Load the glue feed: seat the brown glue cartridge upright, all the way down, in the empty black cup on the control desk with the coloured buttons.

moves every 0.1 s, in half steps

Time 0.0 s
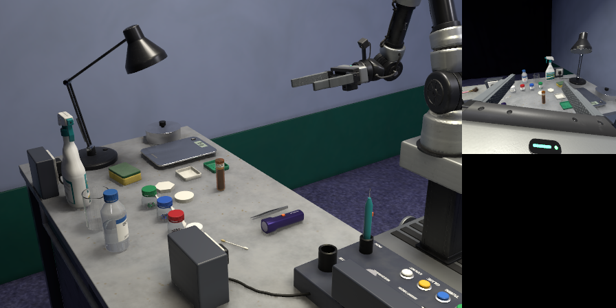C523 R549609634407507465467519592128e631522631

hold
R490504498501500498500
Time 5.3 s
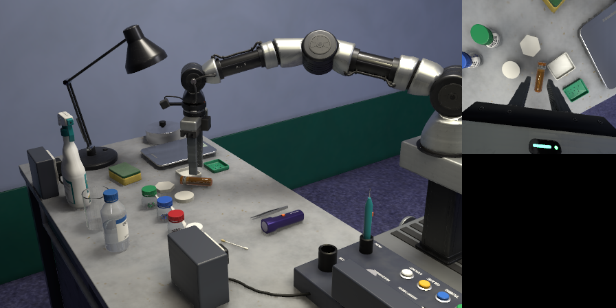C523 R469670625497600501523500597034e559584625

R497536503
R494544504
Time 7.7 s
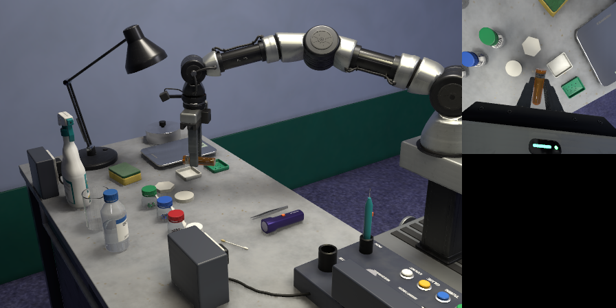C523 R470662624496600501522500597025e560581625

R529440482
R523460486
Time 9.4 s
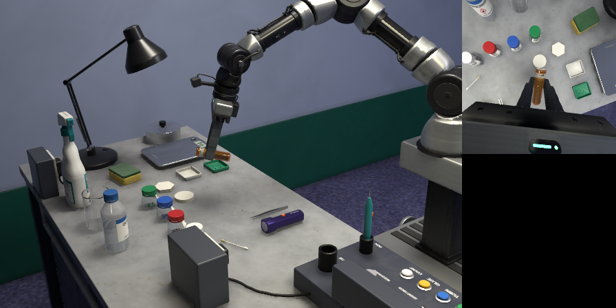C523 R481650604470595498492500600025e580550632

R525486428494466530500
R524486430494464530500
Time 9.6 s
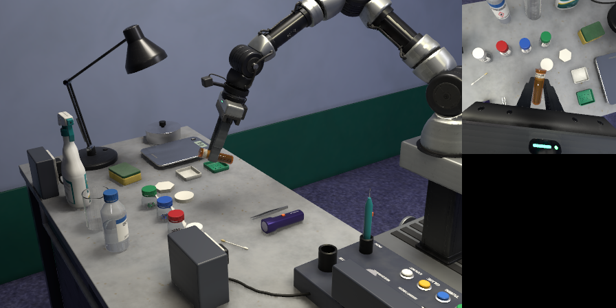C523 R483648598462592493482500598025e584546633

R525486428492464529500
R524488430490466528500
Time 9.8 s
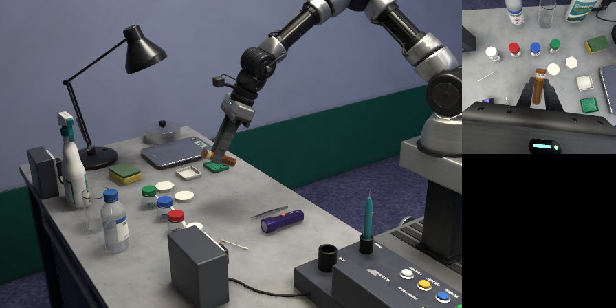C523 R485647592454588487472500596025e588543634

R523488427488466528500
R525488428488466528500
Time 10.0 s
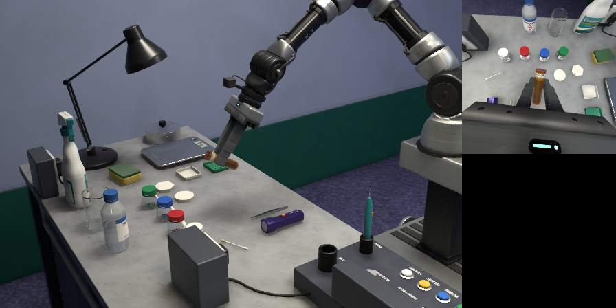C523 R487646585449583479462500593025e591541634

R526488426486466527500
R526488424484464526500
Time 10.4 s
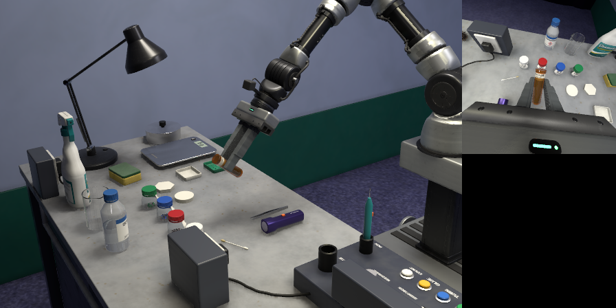C523 R492644572443572461443500582025e593541638

R530490426482466522500
R531490424480466522500
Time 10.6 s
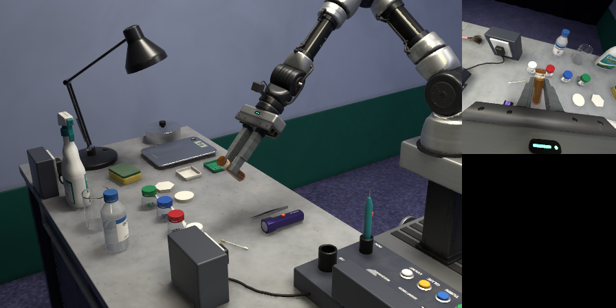C523 R495643566442566451435500576025e593543640

R530488426478466521500
R532488427476466520500
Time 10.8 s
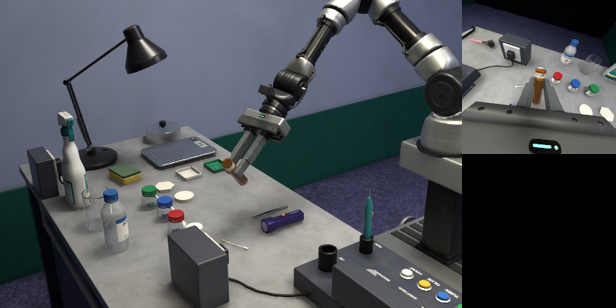C523 R496643561443561444430500571025e592549646

R533488429477466518500e488672623
R531488433477468518500e490714622
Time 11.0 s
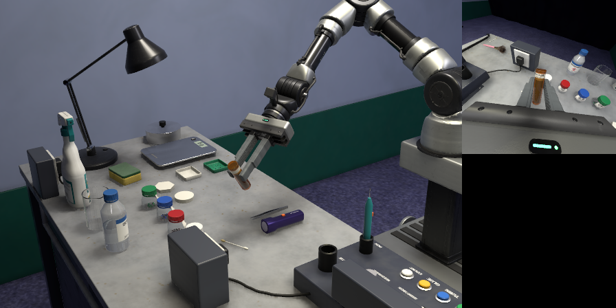C523 R500642553447552433421500562025e591561656

R531488435476470516500e493732597
R532488436476470516500e497740566
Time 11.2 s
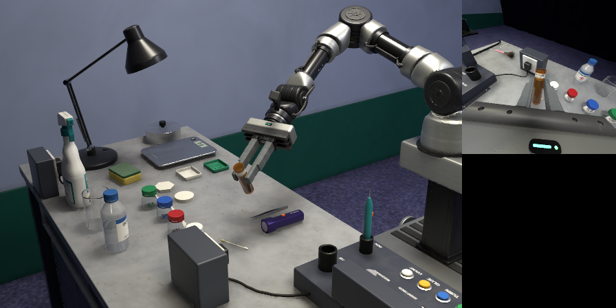C523 R503641547452544425416500554025e590580665

R534488432474468515500e497742532
R540486428472466514500
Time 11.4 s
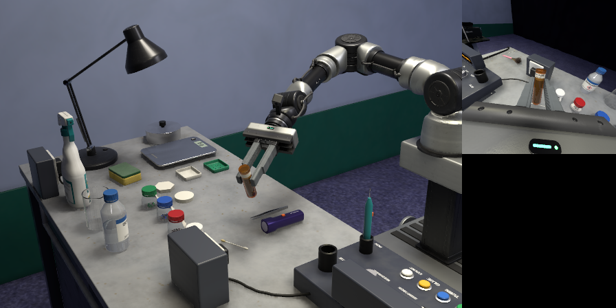C523 R505640543455539419412500548025e590600669

R541488426471464511500
R543488425469464511500e494680454
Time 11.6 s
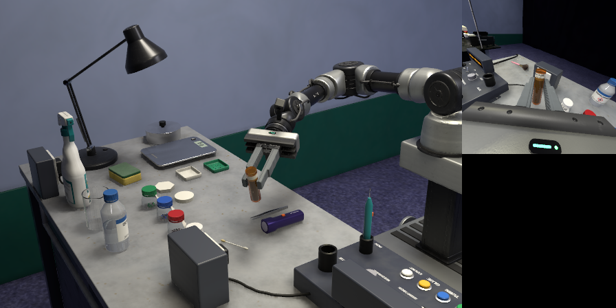C523 R509638535465528411407500537025e589620667

R545490426470464509500e488640442
R548488425468466508500e483608438
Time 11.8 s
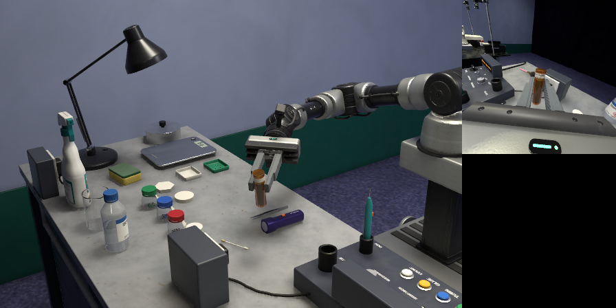C523 R513637529474519405403500526025e588633663

R548490425469466506500e480588437
R546490430472470505500e479570438
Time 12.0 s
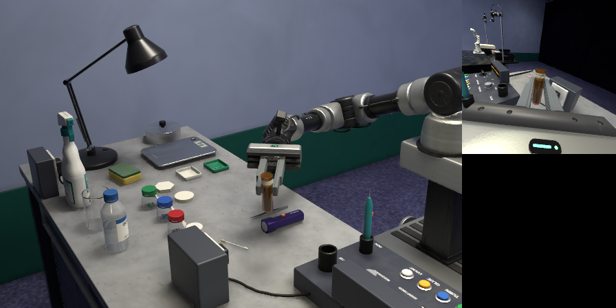C523 R517637522484509402401500516025e587641657

R539492441477474503500e478546449
R530494456484482502500e480522465
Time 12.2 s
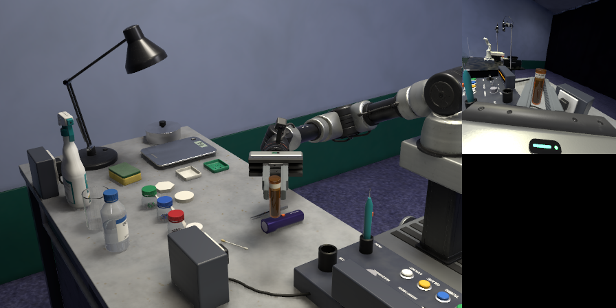C523 R521636517492502400400500508025e585646652

R522496470490490502500e484502482
R515498480496496500500e490494493
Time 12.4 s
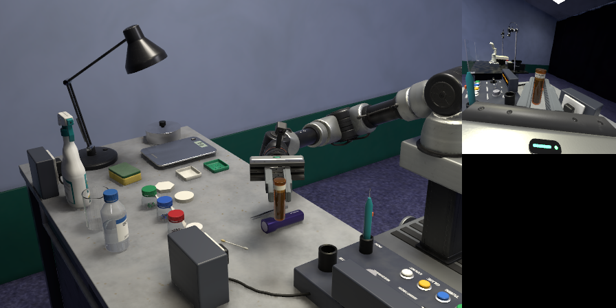C523 R523635514496498400400500504025e583647650

R508500486e494494498
Re496496498
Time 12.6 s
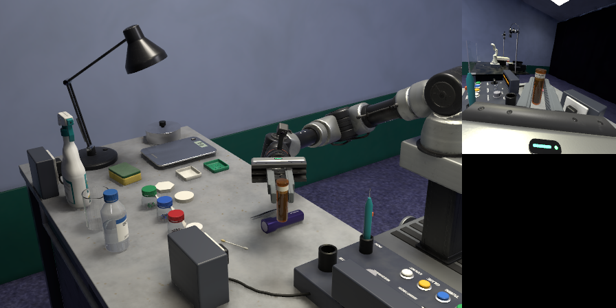C523 R524635512497497400400500503025e583646650

R502500496
hold
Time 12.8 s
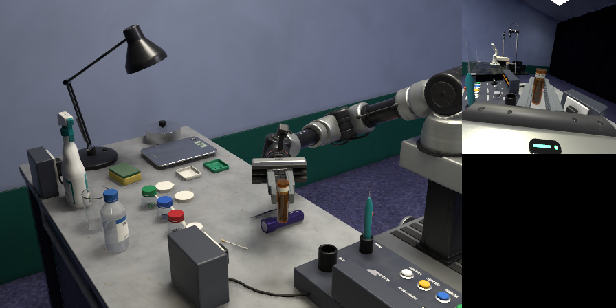C523 R524635512497497400400500503025e583646650

hold
hold
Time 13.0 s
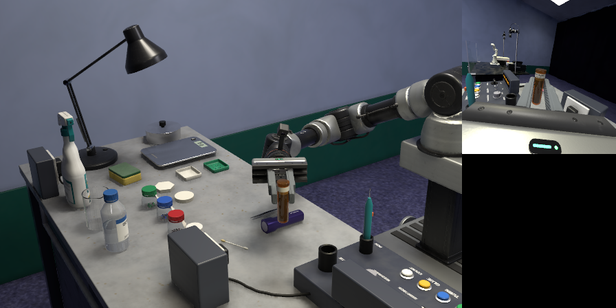C523 R524635512497498400400500503025e583646650

R513500490
R527500479
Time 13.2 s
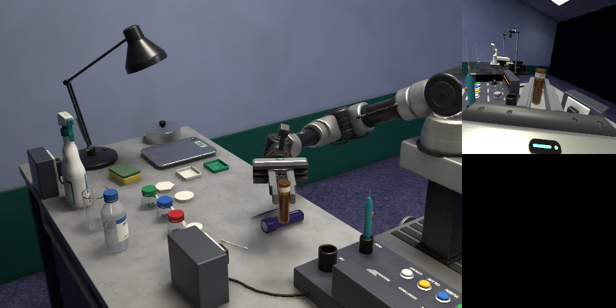C523 R524635512497498400400500503025e583646650

R544500464
R554502456
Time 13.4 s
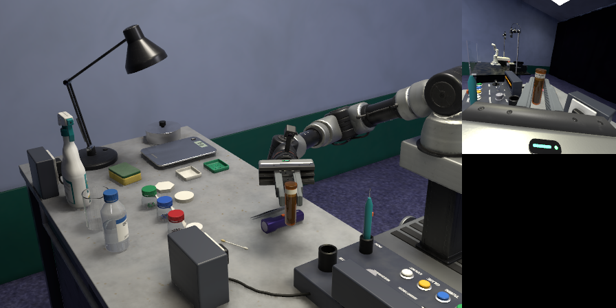C523 R528635509497497400400500503025e583646650

R564504449
R569504447
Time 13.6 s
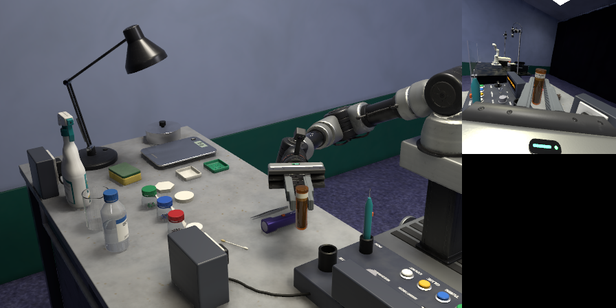C523 R535636503497498400400500503025e582646650

R566508448500498500500
R557512453e486492492
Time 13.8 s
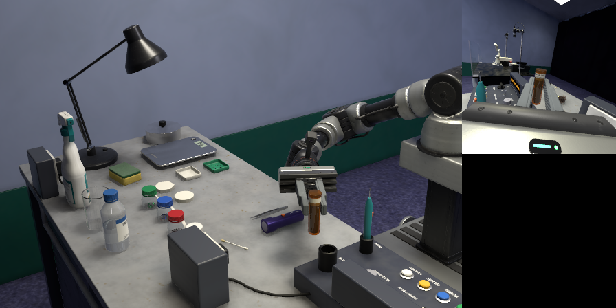C523 R540636499497498400400500503025e581645649

R544516464
R533520475
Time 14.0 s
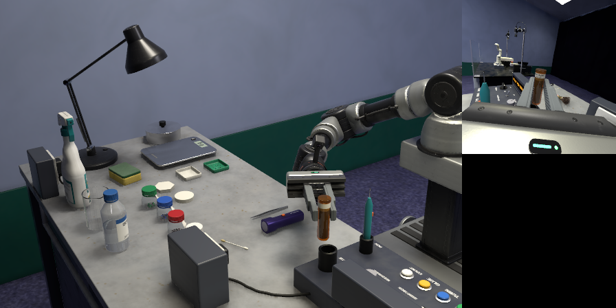C523 R544638496497497400400500503025e580645648

R520524485
R510526491
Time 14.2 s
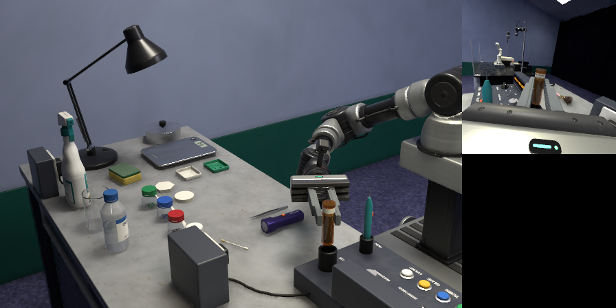C523 R546639495497497400400500503025e580646647

R504526495
R503528499e508514497
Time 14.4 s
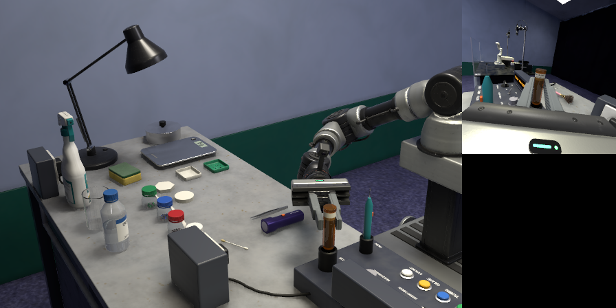C523 R546642494498497400400500502025e581648647

R500528500e504508500
R499530502e504504502
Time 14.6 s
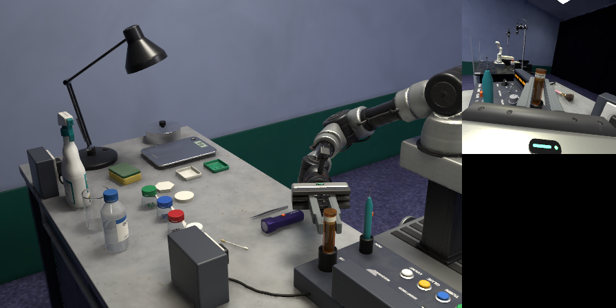C523 R546645494498497400400500502025e582649647

R500534500e502504501
R500536500e501502498
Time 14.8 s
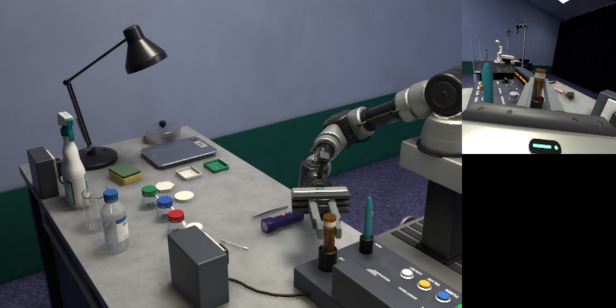C523 R546648494498497400400500502025e582649647

R500534500e500502500
R500530500e500500500
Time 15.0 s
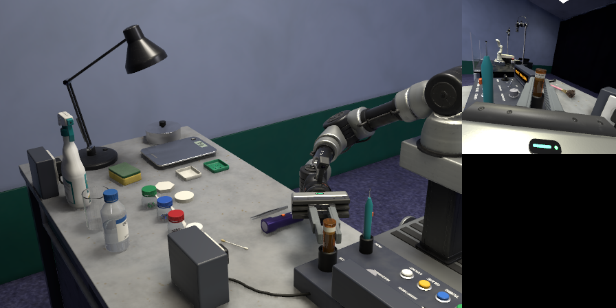C523 R546650494498497400400500502025e582649647

R500524500
R500516500e500500500
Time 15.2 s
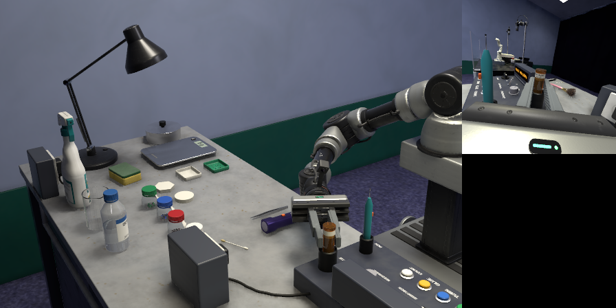C523 R546653494498497400400500502025e582650646

R500510500e498498499
Re497496501
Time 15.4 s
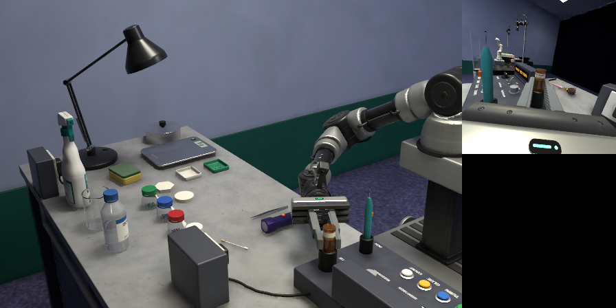C523 R546653494498497400400500502025e582650647

hold
hold
hold
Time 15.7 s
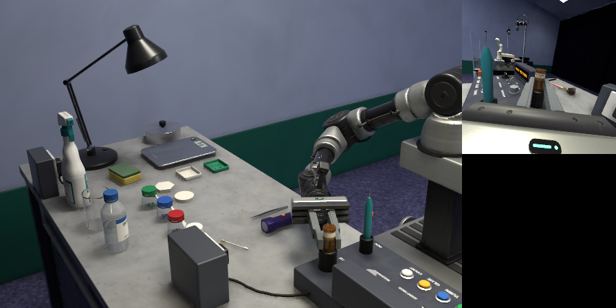C523 R546653494498497400400500502025e582649647

R500502500500500500525
hold
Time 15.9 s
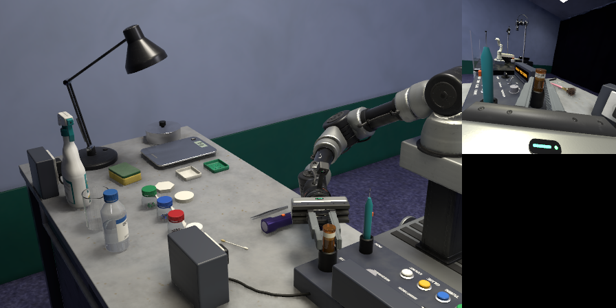C523 R546654494498497400400500502039e582649647

hold
hold
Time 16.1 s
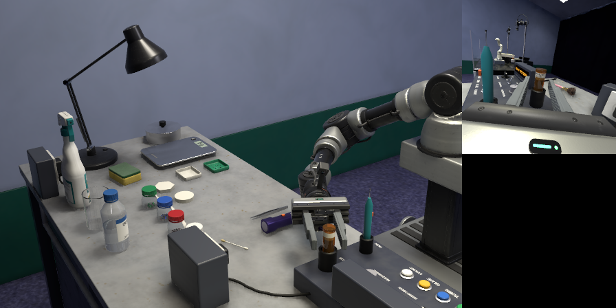C523 R546654494498497400400500502050e582650646

R499492502500500500504
R500478509
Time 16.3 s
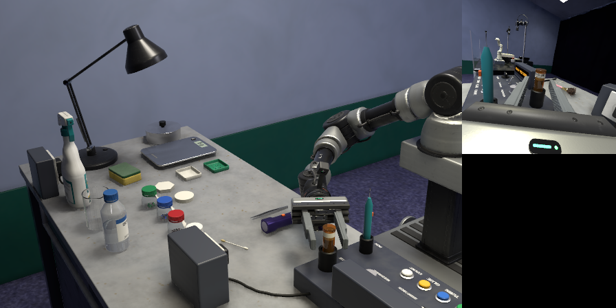C523 R546653494498497400400500502054e582649647

R500458520500500500516e502478520
R501440533e508470532
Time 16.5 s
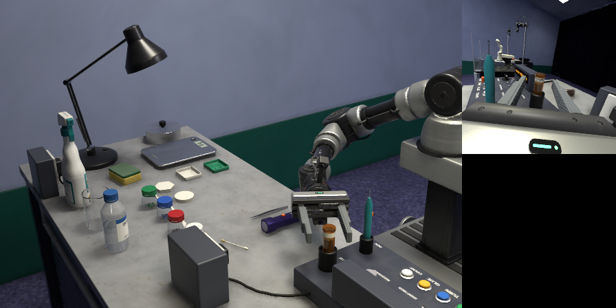C523 R546650496498497400400500502070e582648648

R502426546500500500505e514460543
R503414558e519450552
